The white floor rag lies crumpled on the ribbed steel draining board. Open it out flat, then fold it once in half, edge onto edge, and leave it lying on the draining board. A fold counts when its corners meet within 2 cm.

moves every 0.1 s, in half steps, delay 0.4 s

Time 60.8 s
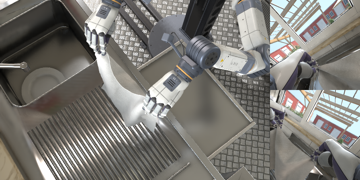C570 R481710360490587451452453426000t514546624i522551626m505551628r488547622l472549609e488693483 L517710313467588467563547562000t515456624i522448626m505454625r488453622l472451609e613728360

hold
hold
hold
hold
hold
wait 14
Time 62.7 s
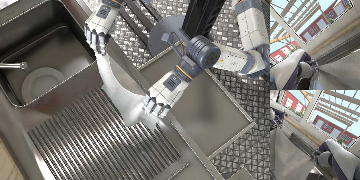C570 R481710360490587451452453426000t514546624i522551626m505551628r488547622l472549609e488693483 L517710313467588467563547562000t515456624i522448626m505454625r488453622l472451609e612728360

hold
hold
hold
hold
hold
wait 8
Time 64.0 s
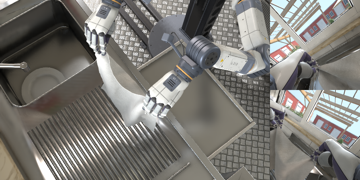C570 R481710360490587451452453426000t514546624i522551626m505551628r488547622l472549609e488693483 L517710313467588467563547562000t515456624i522448626m505454625r488453622l472451609e612728360

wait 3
R499500502 L499500502
R494500506500502500500 L493500503 B500500502
R486500510500504500500 L484500506500502500500 B500500506
R480500516500504500500 L474500512500504500500 B500500510
R473500521500506500500 L464500515500506500500 B500500514
R467500526500508500500 L455500519500506500500 B500500517
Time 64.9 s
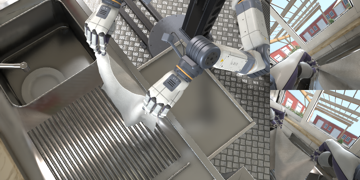C570 R481710360490587451452453426000t514547624i522551626m505551628r488547622l472549609e487693483 L516710313467588467563547562000t515456624i522448626m505454625r488453622l472451609e612728360

R464500531500508500500 L448498522500508500500 B500500520
R459500535500508500500 L445498524500508500500 B500500521
R458500537500508500500 L442498525500510500500 B500500522
R457500534501510498500 L443500523499508502500 B500500522
R458500533500510500500 L446500522499508502500 B500500521
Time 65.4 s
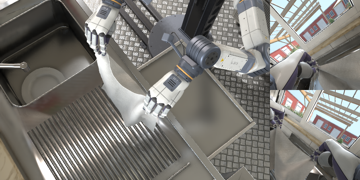C570 R481710359489587451452453426000t514547624i522551626m505551628r488547622l472549609e485692483 L517710313467589467563546563000t515456624i522448626m505454625r488453622l472451609e613728361

R462500530500508500500 L449502520502508501500 B500500519
R468498527500506500500 L455500519502508501500 B500500517
R473498523500506500500 L463498517500506500500 B500500514
R479500518 L474498512 B500500511
R488500511 L483500508 B500500507
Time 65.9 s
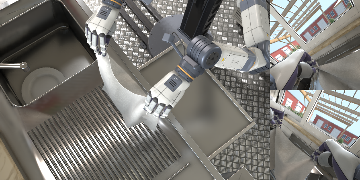C570 R482710359490587451452453426000t514547624i522551626m505551628r488547622l472549609e480692482 L517710313467588467562547563000t515456624i522448626m505454625r488453622l472451609e613727363

hold
hold
L500500500
hold
hold
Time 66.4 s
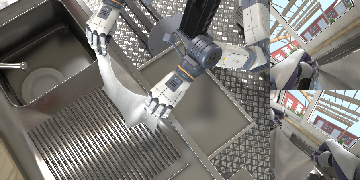C570 R482710359490587451453452426000t514547624i522551626m505551628r488547622l472549609e479691481 L518710313467588467562547563000t515456624i522448626m505454625r488453622l472451609e613726364

hold
R500500500502502501500 L501500498498498499500
L499500497498496496500
R500498500502502504500 L500498496498496496500
R500496500503504507500 L500496496498494496500
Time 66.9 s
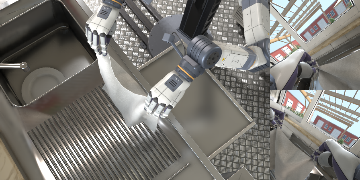C570 R482710359490587451453453426000t514547624i522551626m505552628r488547622l472549609e479691482 L518710313467588467562547563000t515456624i522448626m505454625r488453622l472451609e613726364

R500494500505504508500 L502496494497492493500
R500494500505506508500 L502496494495490492500
R500496500506506506500 L503494492494490491500
R500498500506506506500 L503496495495492492500
R500498500504504505500 L502498494495494492500
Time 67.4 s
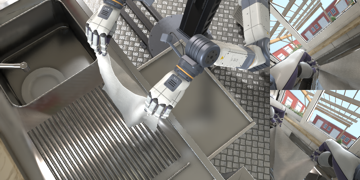C570 R482710359486587453453453426000t514547624i522551626m505552628r488547622l472549609e480690480 L518709312472589464561546565000t515456624i522448626m505454625r488453622l472451609e612725364

R500498500504504505500 L500498496497494493500
R498498499
R498498499502502504500 L501500498499496497500
hold
hold
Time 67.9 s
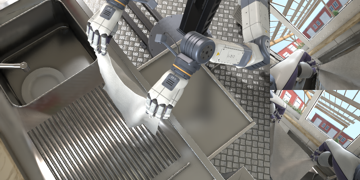C570 R481709359480588458452453426000t514547624i522551626m505552628r488547622l472549609e483688479 L519709310480589459560544567000t515456624i522448626m505454625r488453622l472451609e609723365

hold
hold
hold
hold
hold
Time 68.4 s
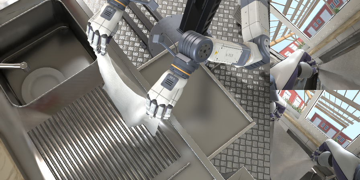C570 R481709359478588459452453426000t514547624i522552626m505552628r488547622l472549609e484688478 L519709310482589458559544568000t516456624i522448626m505454625r488453622l472451609e609722365

hold
hold
hold
hold
hold
hold
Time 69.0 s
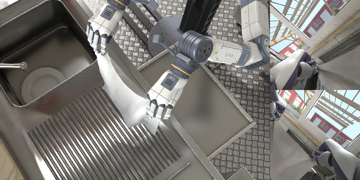C570 R481709359478588459452453426000t514547624i522552626m505552628r488547622l472549609e484688478 L519709310482589458559544568000t516456624i522448626m505454625r488453622l472451609e609722365

hold
hold
hold
hold
hold
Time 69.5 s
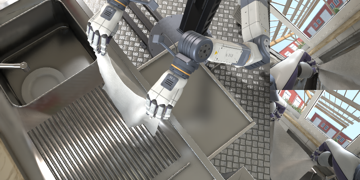C570 R481709359478588459452453426000t514547624i522552626m505552628r488547622l472549609e484688478 L519709310482589458559544568000t516456624i522448626m505454625r488453622l472451609e609722365

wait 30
R472504477493498503500 L469500478493502507500
R438506451489496507500 L436500452485502516500
R400510427481496512500 L400504422481506523500
R379512414474496514500 L385508406480508528500
R379526418470494517500 L387528409480510528500
R396548432473492516500 L401554428481510526500
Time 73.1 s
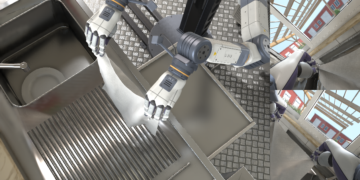C570 R476709355477586455454449427000t514547624i522552626m505552628r488547622l472548609e483691476 L514708306477586455557549565000t516456624i522448626m505454625r488453622l472451609e605723365

R439596461484494511500 L440598460488506519500e465548511
R484638488495498504500 L481636488497502508500
R533656516508502495500 L527654513508496495500
R566648535515504491500 L556646531515492488500
R578628552519506488500 L571626545517490485500
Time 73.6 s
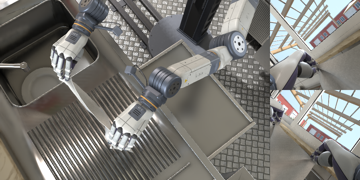C570 R451718338470573439464432436000t514547624i522551626m504552628r488547622l472548609e484709464 L489718287458573446550568553000t515456624i522448626m505455624r488453622l472451609e584727371

R582614561520508487500 L577616554520486484500
R580602560523510486500 L578606556520484484500e578546493
R580600558524512484500 L581602556522480483500
R572590550520510487500 L574592552520480487500
R567582547516510489500 L568586550516480489500
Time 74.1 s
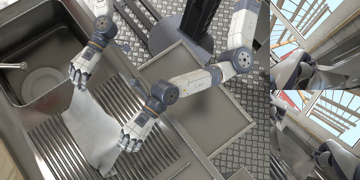C570 R465753346474581448458442430000t513547624i522551626m505552628r488547622l472548609e475718470 L501752295468581452551558563000t516456624i522448626m505454624r488453622l472451609e602748366

R557566541513508491500 L559570545513482491500
R551552535511506493500 L550552537511484493500
R531532522508504495500 L533528523
R514514509 L512512510504496498500e508496498
L502502501
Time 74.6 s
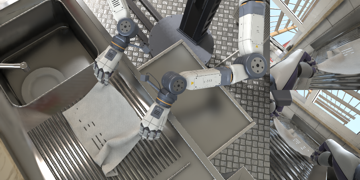C570 R482774359478590463447457427000t513547624i522551626m505553629r488547622l472548609e474722471 L519775308483590460545543578000t516456624i522448626m505455624r488453622l472451609e618757367

hold
hold
hold
hold
hold
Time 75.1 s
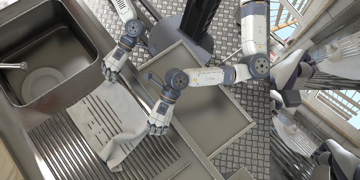C570 R486779362480592466445460427000t513548624i522551626m505553629r488547622l472548609e474723470 L523778311487592462542540582000t516455624i522448626m505455624r488453622l472451609e621758367

hold
hold
hold
hold
hold
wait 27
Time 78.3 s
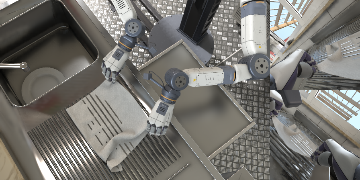C570 R486779362480592466445461427000t513548624i522551626m505553629r488547622l472548609e474723470 L523778311487592462542540582000t516455624i522448626m505455624r488453622l472451609e621758367

hold
hold
hold
hold
hold
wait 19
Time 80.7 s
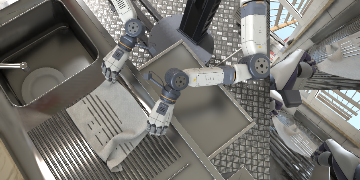C570 R486779362480592466445461427000t513548624i522551626m505553629r488547622l472548609e474723470 L523778311487592462542540582000t516455624i522448626m505455624r488453622l472451609e621758367

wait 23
L502502501501498498500
R502502501 L502504504503496499500
R504504500501498498500 L506506506504496500500
R506506502499498497500 L507510507507494500500
R505506503499496494500 L510514506508492498500
R507508504499496494500 L512518507511488498500
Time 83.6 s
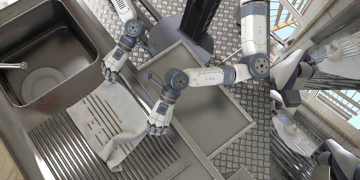C570 R486779362480592466445461427000t513548624i522551626m504553629r488547622l472548609e474723470 L524779311487592463542539582000t516455624i522448626m505455624r488453622l472451609e620758367

R508510505499496494500 L514520509513486499500
R513512506499494494500 L515524510515484498500
R515512507500494493500 L518526509515484498500
R515512507498494492500 L521526508517484496500
R516514505498494492500 L521526508517482496500
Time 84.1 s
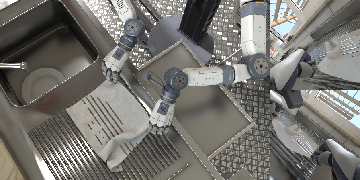C570 R488780363483592465445462425000t513548624i522551626m504553629r488547622l472548609e473725471 L526782313490594468536533587000t516455624i522447626m505455624r488453622l472451609e620759367

R516516505498492492500 L520526506517482496500
R514512504499494494500 L516526505514486497500
R510510504499496494500 L514522504511488498500
R507506504499496494500 L511518505510490499500
R505504503 L510512504507490500500
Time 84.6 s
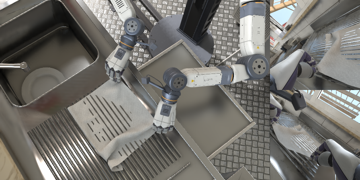C570 R492783365491593463447464423000t513548624i522551626m504553629r488547622l472548609e471727473 L531788316496598480523520595000t516455624i522447626m505455624r488453622l472451609e619760368

R503504502 L506508502506494499500
R504502500
L503502499503498499500
hold
L500500500
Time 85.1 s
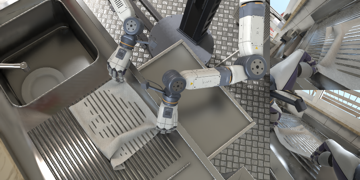C570 R494785365496593462449466421000t513548624i522551626m504553629r488547622l472548609e470728474 L534793317498599489514511598000t516455624i522447626m505455624r488453622l472451609e618762368

hold
hold
hold
hold
hold
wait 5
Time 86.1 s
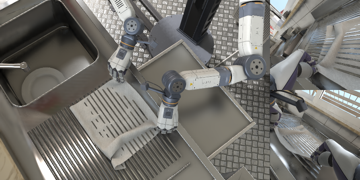C570 R494786365496593462449466421000t513548624i522551626m504553629r488547622l472548609e470728474 L534793317499600490513510599000t516455624i522447626m505455624r488453622l472451609e618762368

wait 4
L500498500t504470483i497521490m500505496r499496500l499497500
L500496500499502502500t501493495i499502498m499489500r499486501l498487501
L501496498t499520501i499483500m499474502r499477501l499476501
L501496498t499529502i499479500m500476502r500477500l501476500
Lt500531501i499481498m501483500r501486499
Lt500514500i500490498m501490499r501492499l502493499
L500500500498500499500t500503500i500497499m500494500l501497499
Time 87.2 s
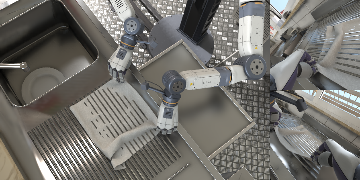C570 R494786365496593462449466421000t513548624i522551626m504553629r488547622l472548609e470728474 L534793317498599490514511598000t515456622i522442626m503444624r486440623l470438611e618762368

hold
hold
hold
L502492501502502501500
L504482500503506499500
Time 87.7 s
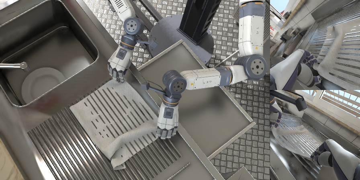C570 R494786365496593462449466421000t513548624i522551626m504553629r488547622l472548609e470728474 L534792317498599489514511598045t515483624i521424625m504424625r487424622l473422609e618761368

L510468499503512499500
L513460499506518499500
L512460496506524499500
L510470492506526499500
L507480493504528498500e522480495
R500502500 L507484493503528499500
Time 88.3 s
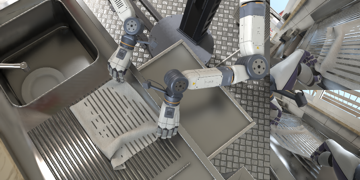C570 R494786365496593462449466421000t513548624i522551626m504553629r488547622l472548609e470728474 L535788317498600491520510598044t515483625i521424625m504424625r487424622l473421609e621759368

L509488494503526499500
L509492494503522499500
L506496494503516499500
L502498497503510499500
L501500498
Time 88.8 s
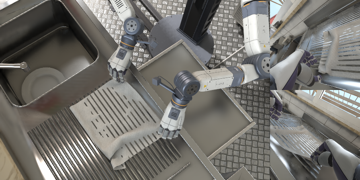C570 R494786365496593462449466421000t513548624i522551626m504553629r488547622l472548609e470729474 L538782316498600495541506591044t515483625i521424625m504424625r487424622l473421609e626755367

L501500498500502500500
L500500500
hold
hold
L498500499500502500500t500495500i500504500m500505500r500505500l500505500
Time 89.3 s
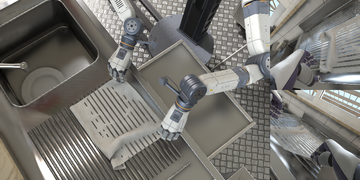C570 R494786366496593462449466421000t513548624i522551626m504553629r488547622l472548609e470729474 L539781315498600497551504586044t515483625i521424625m504424625r487424622l473421609e627754367

L498500496500506500500
L496502495500512500500i500504500
L494504494500518500500t500495499i500501500m500501500
L494506494500522500500t501487497i500505499m500503499
L491508492500526500500t500496499i500501500m500501500
L490514494500526500500t500504501
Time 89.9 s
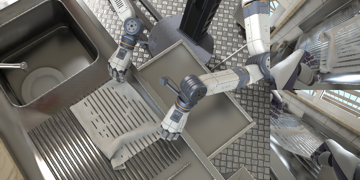C570 R494786366496593462449466421000t513548624i522551626m504553629r488547622l472548609e470729474 L538781315498600497553504585036t515478625i521427625m504428625r487428622l473426609e627754367

L488518493503528499500
L490520494503528499500
L490522494500526500500
L493530496500524500500
L494536498500520500500
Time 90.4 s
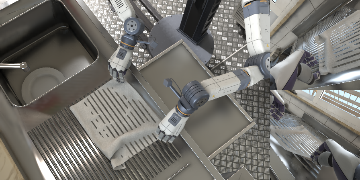C570 R494786366496593462449466421000t513548624i522551626m504553629r488547622l472548609e470729474 L536783313498600497569503572030t515474624i521429625m504429625r487429622l473426609e626755367

L497532498500514500500
L497526498500508500500
L499514497
L500506500
hold
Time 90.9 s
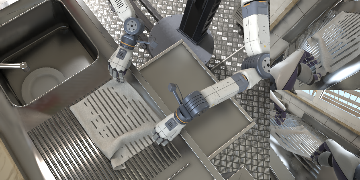C570 R494786366496593462449466421000t513548624i522551626m504553629r488547622l472548609e470729474 L534790312498600499582502557033t515477624i521429625m504429625r487429622l473426609e625757367

hold
hold
L500502500
L500504500
L500506500
L498508499
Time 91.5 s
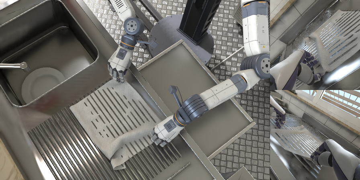C570 R494786366496593462449466421000t513548624i522551626m504553629r488547622l472548609e470729474 L534793312498600499584502555033t515477624i521429625m504429625r487429622l473426609e624758367

L498508499
L500508500
hold
L500510500
hold
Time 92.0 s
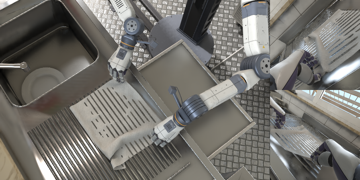C570 R494786366496593462449466421000t513548624i522551626m504553629r488547622l472548609e470728474 L534794311498600499584502555033t515477624i521429625m504429625r487429622l473426609e624759368

Lt500501500
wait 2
Lt500496500i500504500m500505500r500505500l500505500
hold
Li500504500m500505500r500506500l500505500
Lt501496500i500504500m500505500r500506500l500505500
Li500504500m500505500r500506500l500505500
Lt500496500i500504500m500505500r500506500l500505500
Lt500497500i500504500m500505500r500506500l500505500
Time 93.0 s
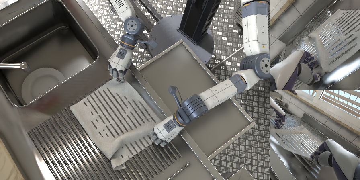C570 R494786366496593462449466421000t513548624i522551626m504553629r488547622l472548609e470729474 L534794312498600499584502555027t514475624i521433625m504434625r487433622l473430609e624759368

Lt500496500i500504500m500505500r500506500l500505500
Li500504500m500505500r500506500l500505500
L501510498t500496500i500504500m500505500r500506500l500505500
Lt500496500i500504500m500505500r500506500l500505500
Lt500496500i500505500m500505500r500506499l500505500
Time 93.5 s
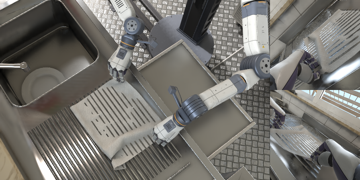C570 R494786366496593462449466421000t513548624i522551626m504553629r488547622l472548609e470729474 L534794312498600499584502555016t515470624i521439625m504441625r487443622l472438609e624759368

Lt500496500i500505500m500505500l500505500
Lt500496500i500505500m500505500l500505500
Lt500496501i500505500
Lt500495500i500505499
Lt500493500i500505499
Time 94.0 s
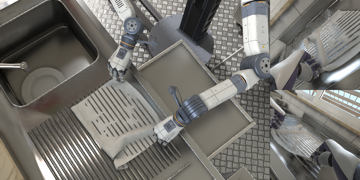C570 R494786366496593462449466421000t513548624i522551626m504553629r488547622l472548609e470729474 L534794312498600499584503555003t515465624i521445625m504449625r487452622l472446609e624759368

Lt501494498m500503499
Lt501489496i499507497m500504498
Lt501486495i499508497m501505497
hold
Lt502481494i499509497m501505498
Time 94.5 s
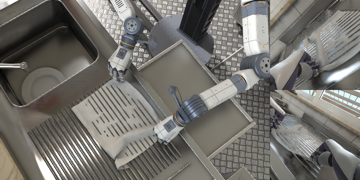C570 R494786366496593462449466421000t513548624i522551626m504553629r488547622l472548609e470729474 L534794312498600498584503555000t515463626i522449626m504451626r487453621l472451609e624759368

Lt504470487i498515493m501509495
Lt506458477i497523489m501513493
Li497524488
Lt506459477
hold
hold
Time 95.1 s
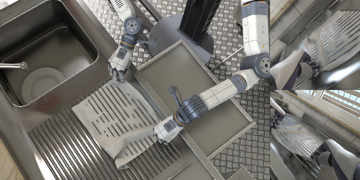C570 R494786366496593462449466421000t513548624i522551626m504553629r488547622l472548609e470729474 L534794311498600498584503555000t514462625i520449626m505452626r487453621l472451609e624759368

L501508498500500500500
L501504498
L498496499499500502500
L498488499499498502500t506460477
L498478499498498503500
L498472499498496503500
L499474497i496524488
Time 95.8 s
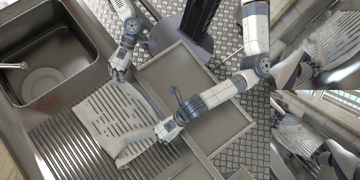C570 R494786366496593462449466421000t513548624i522551626m504553629r488547622l472548609e470729474 L534794311497600498584503555000t515460624i522450626m504451626r487453621l472451609e625759368

L499476497499498502500
L499482497499498502500m501515491
L499488497
L501494498
hold
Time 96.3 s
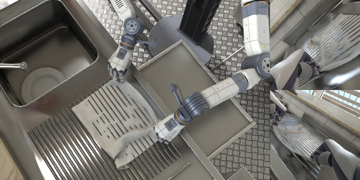C570 R494786366496593462449466421000t513548624i522551626m504553629r488547622l472548609e470728474 L534788311495600497582506556000t514456623i522450625m504450627r487453621l472451609e625757367

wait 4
R500498500 L500498500
R500496500 L499496497499500502500
R498494499 L499492497
R497490498 L499490497
R496486500 L498484499499498502500
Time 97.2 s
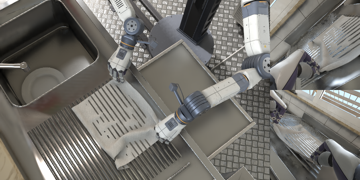C570 R494786366496593462449466421000t513548624i522551626m504553629r488547622l472548609e470728474 L533786311495600496582507557000t515456623i522450625m504451627r487453621l472451609e625757367

R494482498 L497480498
R493478500499500502500 L495476497498498503500
R489474498 L495474497498498503500
R490472501501502503500 L493470496498498503500
R490468501501502503500 L493466496498498503500t506464479
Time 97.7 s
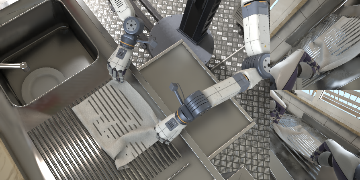C570 R494784365496593462449466421000t513548624i522551626m504553629r488547622l472548609e470727475 L533784310493600495581508558000t515456623i522450625m504451627r487453621l472451609e625756367

R489462498 L492462495497496505500
R489460495501502503500 L493458496496496507500
R489454495501502503500 L493454496494496506500
R492448495500502504500 L493448493494496506500
R488444497500502504500 L491444492496496507500
